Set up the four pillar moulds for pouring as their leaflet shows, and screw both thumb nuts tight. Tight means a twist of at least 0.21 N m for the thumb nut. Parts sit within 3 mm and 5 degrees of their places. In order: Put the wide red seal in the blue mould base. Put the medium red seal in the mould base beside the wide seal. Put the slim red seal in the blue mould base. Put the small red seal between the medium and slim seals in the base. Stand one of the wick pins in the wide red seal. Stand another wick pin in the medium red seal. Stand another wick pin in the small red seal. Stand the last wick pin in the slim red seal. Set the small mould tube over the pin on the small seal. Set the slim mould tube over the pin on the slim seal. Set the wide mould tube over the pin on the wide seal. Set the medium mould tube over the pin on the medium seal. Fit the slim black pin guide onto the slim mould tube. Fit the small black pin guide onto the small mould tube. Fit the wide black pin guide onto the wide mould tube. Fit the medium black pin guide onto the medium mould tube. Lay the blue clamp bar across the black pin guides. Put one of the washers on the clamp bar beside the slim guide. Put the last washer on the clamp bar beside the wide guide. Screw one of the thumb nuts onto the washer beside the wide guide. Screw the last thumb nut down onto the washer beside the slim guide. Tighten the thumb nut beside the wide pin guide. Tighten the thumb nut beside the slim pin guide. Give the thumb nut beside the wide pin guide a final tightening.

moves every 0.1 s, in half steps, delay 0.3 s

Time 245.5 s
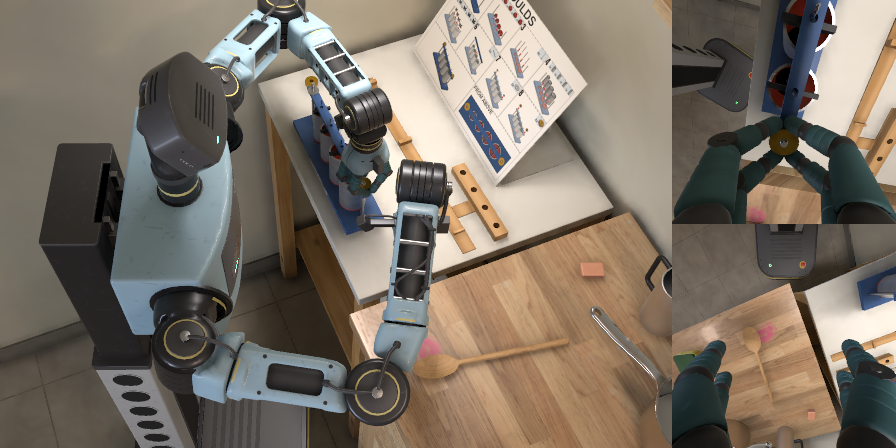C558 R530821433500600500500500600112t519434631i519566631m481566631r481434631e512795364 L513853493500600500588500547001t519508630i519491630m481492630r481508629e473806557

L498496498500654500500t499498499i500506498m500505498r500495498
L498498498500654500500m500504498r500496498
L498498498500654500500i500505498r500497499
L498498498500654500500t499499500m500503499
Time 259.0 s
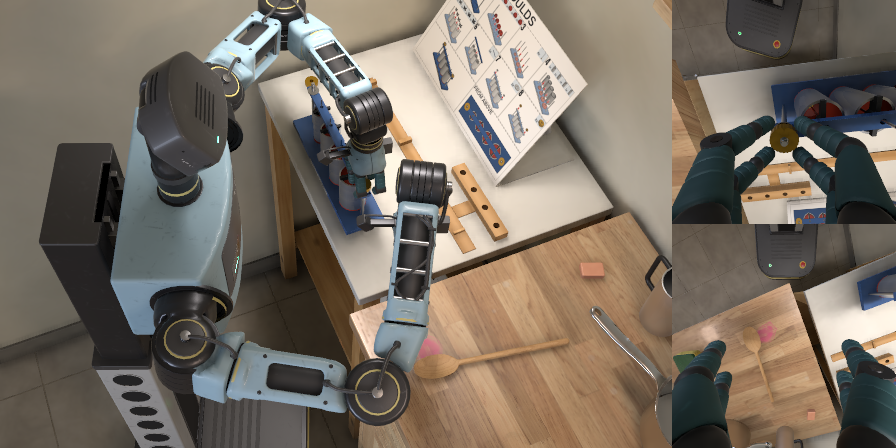C558 R530821433500600500500500600112t519434631i519566631m481566631r481434631e512795364 L513853493500600500474500597018t518518631i519483631m481483631r481517631e473807557

L496502497500504500500
L496502497500512500500t500495500i500506500r500495500
L496500499500524500500t500498499i500504499m500504499r500497499
L498500500500560500500t500494497i500510495m500509496r500491496
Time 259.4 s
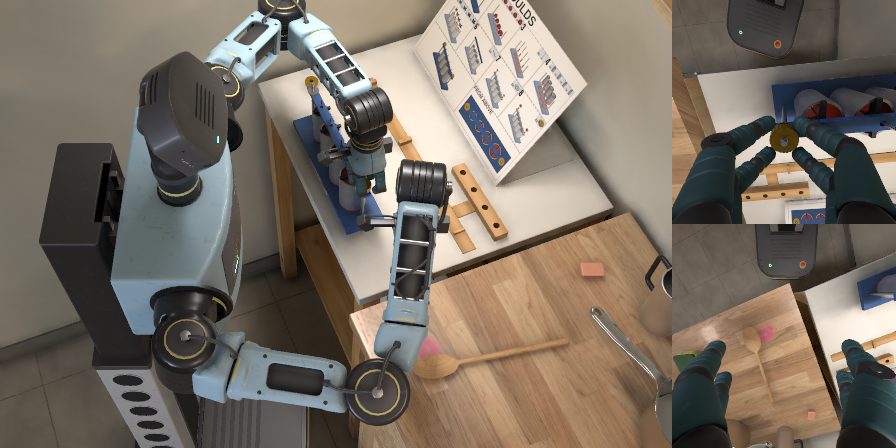C558 R530821433500600500500500600112t519434631i519566631m481566631r481434631e512795364 L513853493500600500473500596014t518515631i519485632m481485631r481515631e473807557

L498500500500600500500t500492497i500512494m500512495r500488495
L498500498500630500500t500493497i500512494m500512494r500488495
L498498498500644498500t500493497i500513494m500512494r500488495
L498498500500650498500t500493497i500514493m500513494r500488494
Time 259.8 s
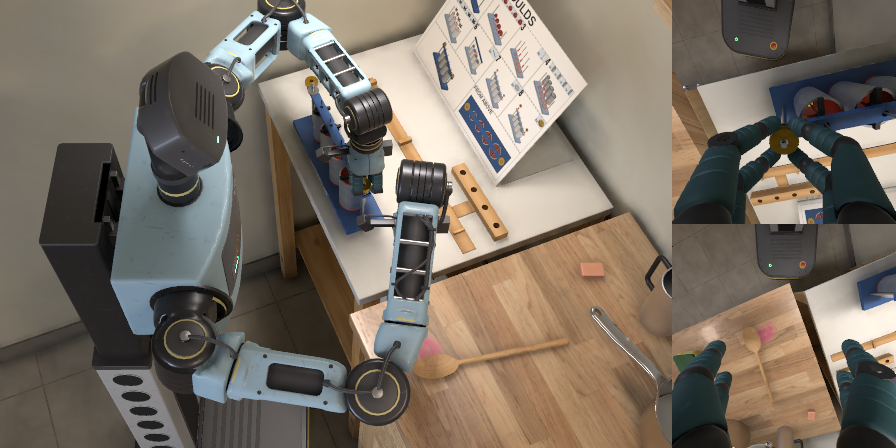C558 R530821433500600500500500600112t519434631i519566631m481566631r481434631e512795364 L513853493500600500491500600004t519511630i519490630m481490630r481511630e472807557

L498498500500652498500t500492497i500516493m500513494r500487494
L498496500500654500500
L498496500500654500500m500513494r500487494
L498496500500654500500i500514494m500511495r500488495e504490499
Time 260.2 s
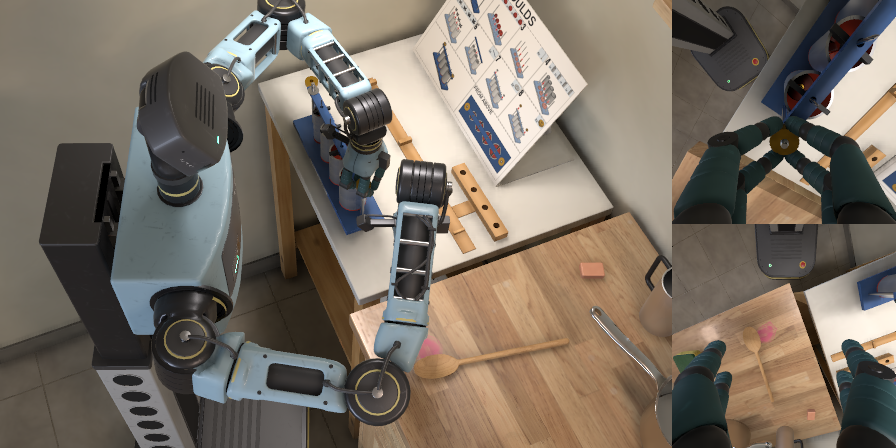C558 R530821433500600500500500600112t519434631i519566631m481566631r481434631e512795364 L513854493500600500562500578002t519509629i519491630m481493629r481508629e472807557

L498498500500654498500t499495498i500513494m500510495r500490495
L498498498500654498500i500511495m500509496r500491496
L498498498500654498500t499496499i500510496m500508497r500492497
L498496498500654500500t499497499i500509496m500507497r500493497
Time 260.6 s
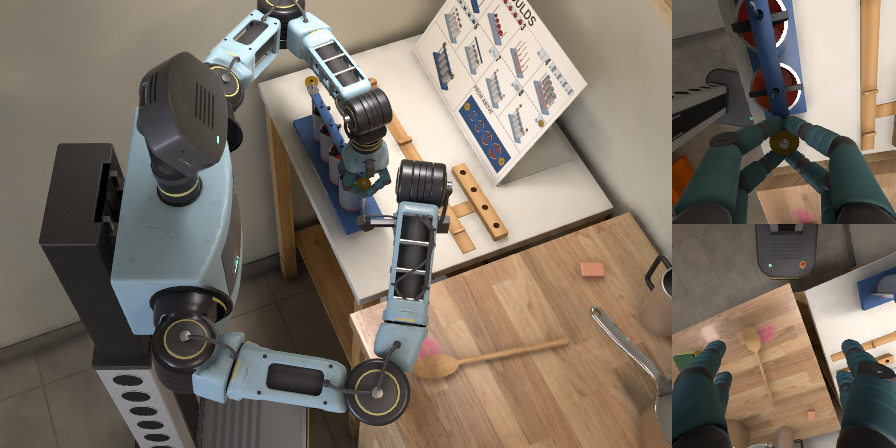C558 R530821433500600500500500600112t519434631i519566631m481566631r481434631e512795364 L513854493500600500600500508000t520507629i519492630m481493629r481508629e472807557

L500498498500654500500m500506497
L500498498500654500500t499497499i500507497m500505498r500494498
L498498498500652500500t499498499i500506497m500504498r500495498
L498498498500652500500t499499500i500505498m500504499r500496499
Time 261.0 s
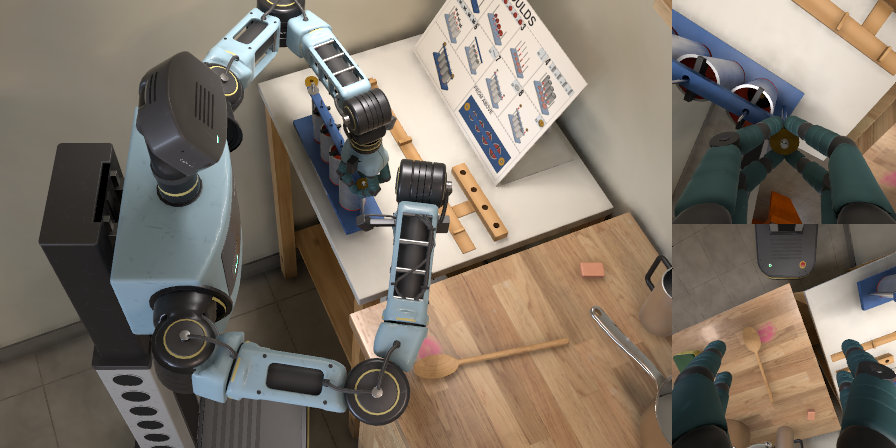C558 R530821433500600500500500600112t519434631i519566631m481566631r481434631e512795364 L513853493500600500573500432000t519508630i519492630m481493630r481508630e472805557

L498498498500654500500m500503499r500497499
L498496498500654500500t499499500i500505498
L498498498500654500500i500504499m500502499r500497499
L498498498500654500500t499499500i500503499m500501499r500498499e502494500
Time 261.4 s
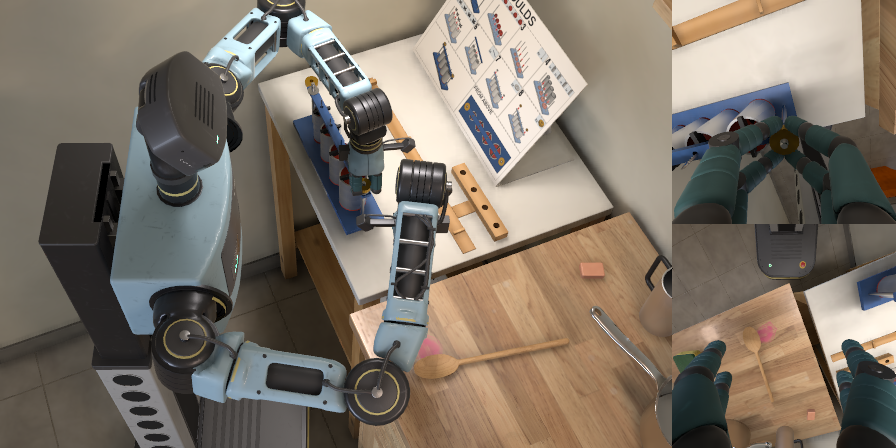C558 R530821433500600500500500600112t519434631i519566631m481566631r481434631e512795364 L513853493500600500500500400001t519508630i519491630m481493630r481509630e473805557

L498498498500654500500t499500500i500502499r500499500
L498498498500654500500i500502499m500500499
L498498498500654500500m500499500
L498498498500654500500t500501500i500501499r500499500
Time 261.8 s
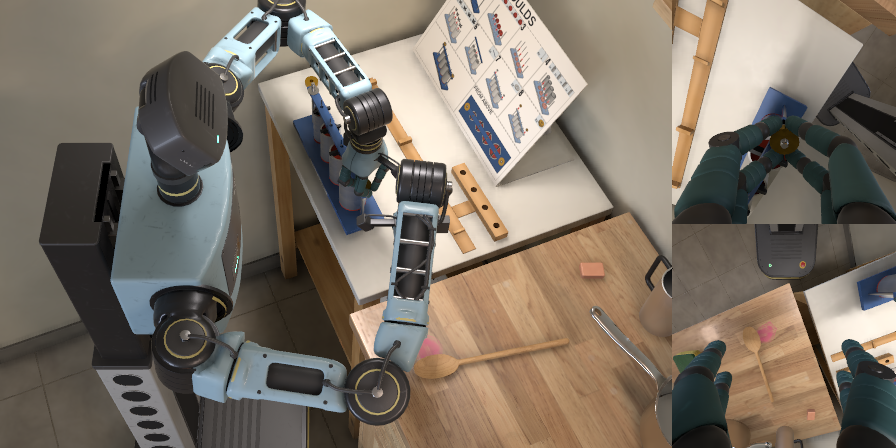C558 R530821433500600500500500600112t519434631i519566631m481566631r481434631e512795364 L513853493500600500427500432002t519509630i519490631m481492630r481509630e473805557

L498498498500654500500
L498498498500652500500t499500500i500502499m500501500
L496498497500646500500t499499500i500504499m500502500r500497499
L496498497500608500500t499498499i500505498m500503499r500496498
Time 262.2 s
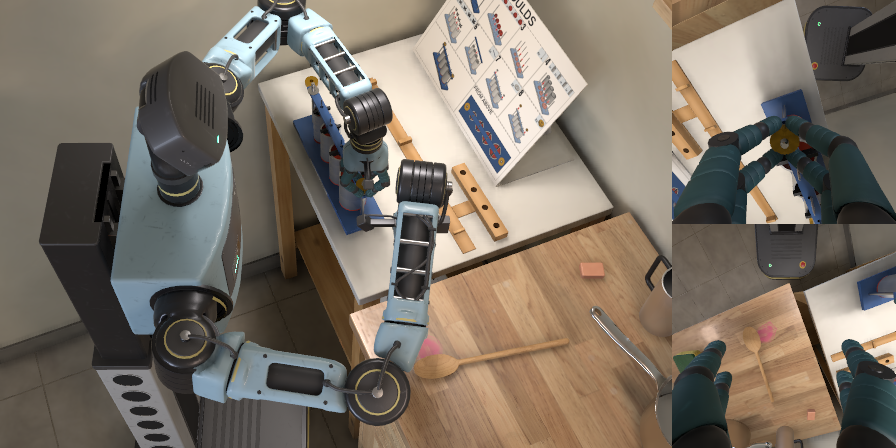C558 R530821433500600500500500600112t519434631i519566631m481566631r481434631e512795364 L513853492500600500400500508003t519509630i519490631m481491630r481510631e473804557

hold
Li500504499m500502499r500497499
Lt499499500i500503499
Li500504499r500497499
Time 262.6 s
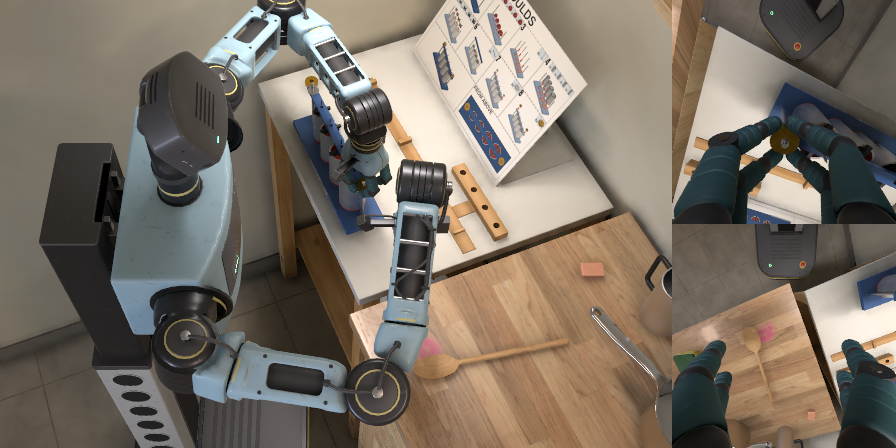C558 R530821433500600500500500600112t519434631i519566631m481566631r481434631e512795364 L513853493500600500429500571003t519509630i519490631m481492630r481510631e473804557

Lm500503499
Lm500502499
Lt500501500i500501499m500500499r500499499
L498498498500490500500t500505500i500496499m500495500r500504500
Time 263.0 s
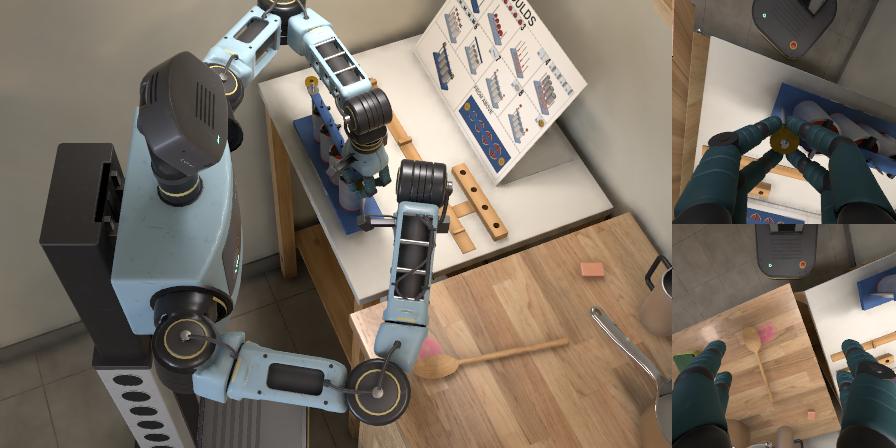C558 R530821433500600500500500600112t519434631i519566631m481566631r481434631e512795364 L513853493500600500434500576003t519509631i519490631m481492630r481510631e473804557

L498498498500454500500t500507500i500493500m500492501r500507500e504494499
L498498498500412500500t499507500i500493500m500491501r500507500
L496498499500378500500t499506501m500493501r500507501
L496498499500362500500t500502500m500497500r500503500
L498498500500356500500m500499500
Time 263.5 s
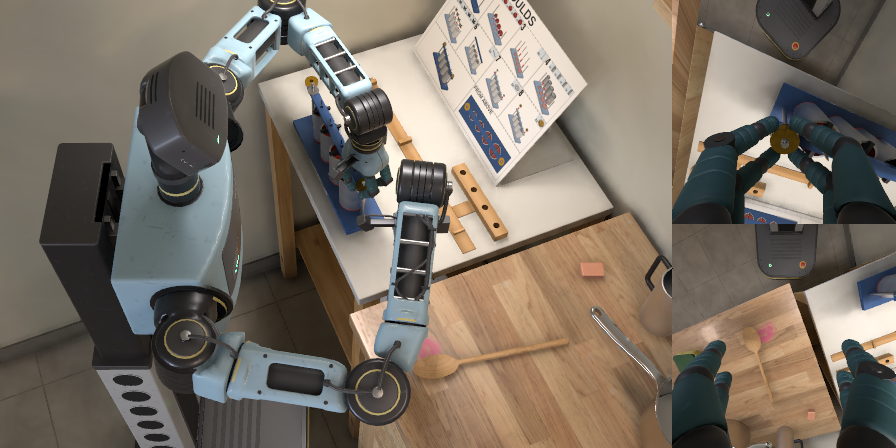C558 R530821433500600500500500600112t519434631i519566631m481566631r481434631e512795364 L513853492500600500426500567012t519514631i519486631m481487630r481513631e473804557

L498498500500354500500t500499500
L498498498500354500500
L498498498500354498500
L496498497500354500500
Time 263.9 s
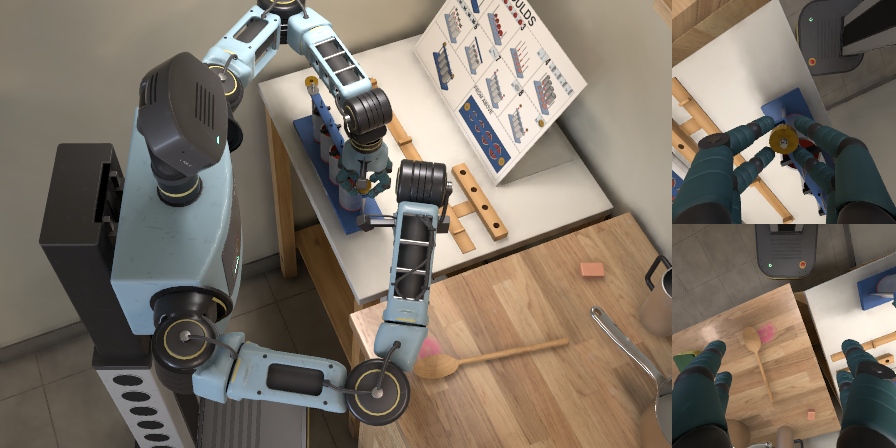C558 R530821433500600500500500600112t519434631i519566631m481566631r481434631e512795364 L513853492500600500400500502018t519517631i519483631m481483631r481518631e473804557

L496500497500354500500
L498500498500352500500
L498498498500352500500
L498498498500352500500
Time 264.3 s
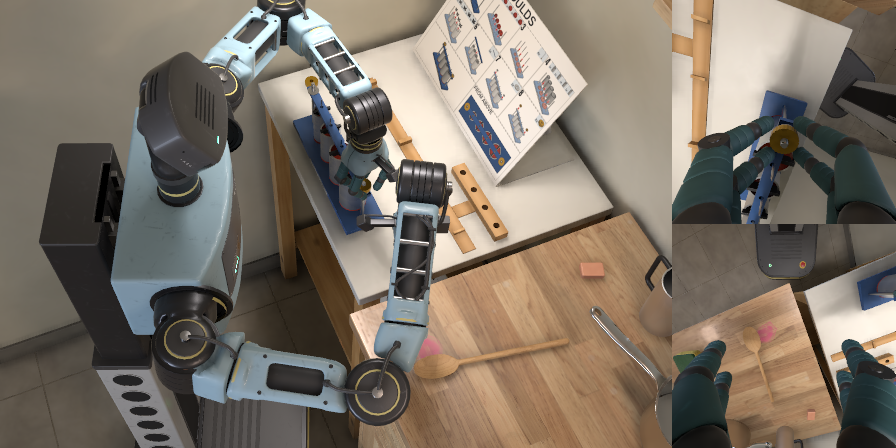C558 R530821433500600500500500600112t519434631i519566631m481566631r481434631e512795364 L513853492500600500428500431018t518517631i519483631m481483631r481518631e473804557

L496498497500354500500e502498498
L498498498500354500500
L498498498500354500500
L498500498500354500500
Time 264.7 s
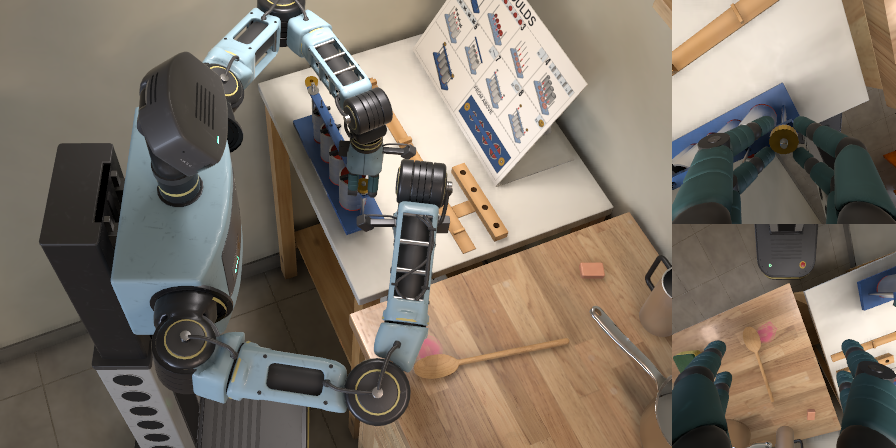C558 R530821433500600500500500600112t519434631i519566631m481566631r481434631e512795364 L513853493500600499499499400018t518517631i519483631m481483631r481518631e472805557

L496500497502354500500
L498500500502354500500
L498498500500360500500
L498500500500396500500
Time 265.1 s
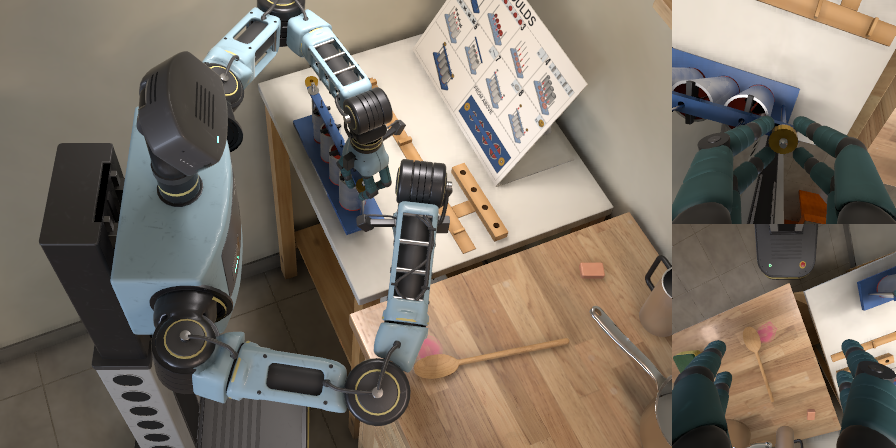C558 R530821433500600500500500600112t519434631i519566631m481566631r481434631e512795364 L513853493500600499570499428018t518517631i519483631m481483631r481518631e472805557

hold
hold
L498498498
hold
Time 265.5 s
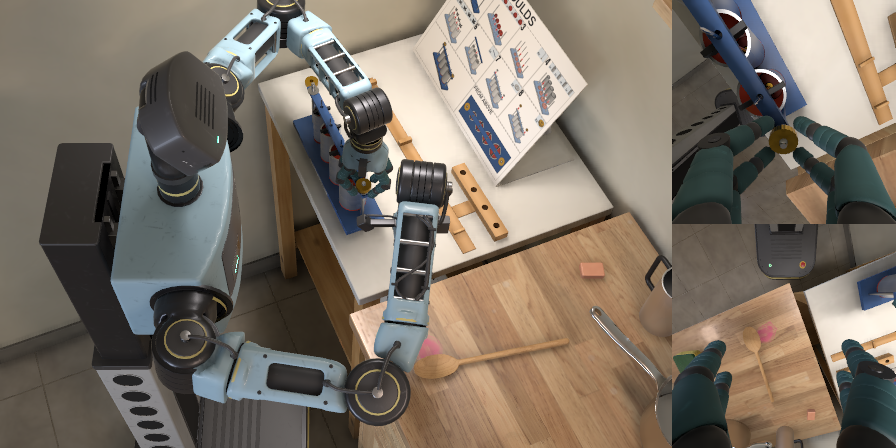C558 R530821433500600500500500600112t519434631i519566631m481566631r481434631e512795364 L513853493500600500599500488018t518517631i519483631m481483631r481518631e472806557

hold
L496498497t500495500i500504500m500505500r500496500
L496498497500504500500
L496498497500510500500t500495500i500504500
L498498498500524500500t500497500i500504500m500504500r500496500
